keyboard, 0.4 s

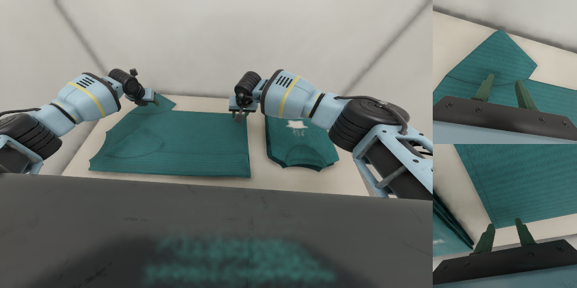R 109 502 477, 2 96 30, -100 0 7, 44. L -325 504 560, 3 88 46, 100 0 -6, 46. Base. Camera 1374, 0 85 53, 100 0 0

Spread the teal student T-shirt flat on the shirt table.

R> d11 f18 w37 i4 L> d2 f18 w34 i5
